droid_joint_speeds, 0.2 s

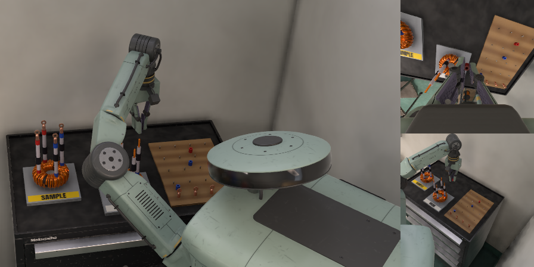R joints -13 121 72 75 -117 -113 -47, 656 -267 173, 0 -1 -100, -43 -90 1, 9. Torso joints 618. Base. Camera -288 1022 1244, 41 -72 -56, -83 -56 10

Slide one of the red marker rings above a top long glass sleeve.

[-0.48, 0.15, -0.17, 0.07, -0.13, -0.11, 0.06, 1.00, 0.002, 0.000, 0.000, 0.00]
